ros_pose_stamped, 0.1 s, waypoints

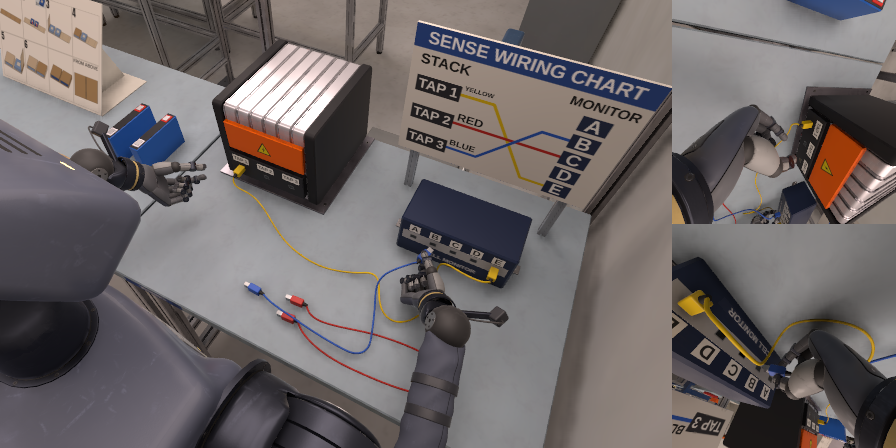R 553 -210 912, 87 50 0, -3 5 -100, 3, tips 16 34 124, 16 58 125, 7 45 63, -10 43 57, -22 42 51. L 488 302 988, 77 -62 -15, -4 -29 96, 13, tips 15 -27 125, 15 -67 125, 6 -43 74, -10 -40 66, -21 -39 60. Base. Camera 35 -267 1692, 53 27 -80, 46 -89 1
right_pose: {position: {x: 0.5529, y: -0.2103, z: 0.9120}, orientation: {x: -0.602, y: 0.369, z: -0.337, w: 0.622}}
right_gripper: {position: 0.0031}
right_thumb: {thumb_x: 0.0157, thumb_y: 0.0335, thumb_z: 0.1238}
right_index: {index_x: 0.0159, index_y: 0.0584, index_z: 0.1252}
right_middle: {middle_x: 0.0069, middle_y: 0.0449, middle_z: 0.0632}
right_ring: {ring_x: -0.0097, ring_y: 0.0427, ring_z: 0.0566}
right_little: {little_x: -0.0217, little_y: 0.0417, little_z: 0.0512}
left_pose: {position: {x: 0.4882, y: 0.3015, z: 0.9882}, orientation: {x: 0.720, y: 0.240, z: 0.354, w: 0.546}}
left_gripper: {position: 0.0135}
left_thumb: {thumb_x: 0.0149, thumb_y: -0.0268, thumb_z: 0.1248}
left_index: {index_x: 0.0147, index_y: -0.0671, index_z: 0.1253}
left_middle: {middle_x: 0.0064, middle_y: -0.0435, middle_z: 0.0744}
left_ring: {ring_x: -0.0100, ring_y: -0.0404, ring_z: 0.0661}
left_little: {little_x: -0.0212, little_y: -0.0391, little_z: 0.0595}
base: {forward: 0.0000, left: 0.0000, turn_left: 0.000}

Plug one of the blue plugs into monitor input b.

right_pose: {position: {x: 0.5527, y: -0.2100, z: 0.9125}, orientation: {x: -0.607, y: 0.364, z: -0.339, w: 0.619}}
right_gripper: {position: 0.0000}
right_thumb: {thumb_x: 0.0157, thumb_y: 0.0387, thumb_z: 0.1230}
right_index: {index_x: 0.0168, index_y: 0.0520, index_z: 0.1233}
right_middle: {middle_x: 0.0069, middle_y: 0.0449, middle_z: 0.0641}
right_ring: {ring_x: -0.0098, ring_y: 0.0425, ring_z: 0.0568}
right_little: {little_x: -0.0211, little_y: 0.0407, little_z: 0.0527}
left_pose: {position: {x: 0.4882, y: 0.3021, z: 0.9880}, orientation: {x: 0.720, y: 0.241, z: 0.354, w: 0.546}}
left_gripper: {position: 0.0139}
left_thumb: {thumb_x: 0.0147, thumb_y: -0.0259, thumb_z: 0.1248}
left_index: {index_x: 0.0142, index_y: -0.0674, index_z: 0.1252}
left_middle: {middle_x: 0.0065, middle_y: -0.0442, middle_z: 0.0747}
left_ring: {ring_x: -0.0100, ring_y: -0.0405, ring_z: 0.0661}
left_little: {little_x: -0.0210, little_y: -0.0390, little_z: 0.0596}
base: {forward: 0.0002, left: 0.0000, turn_left: -0.001}
